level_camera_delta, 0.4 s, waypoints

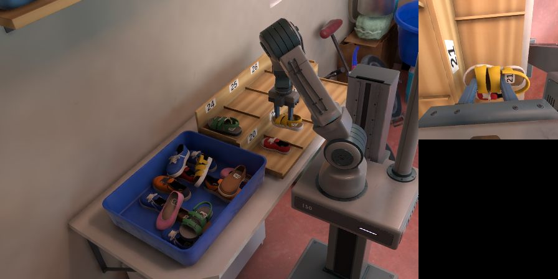R 186 955 1334, 0 100 0, 81 0 -58, 45. Base. Camera 1076, -7 61 79, 99 12 0

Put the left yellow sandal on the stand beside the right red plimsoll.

R506559510500500500490 B500500500
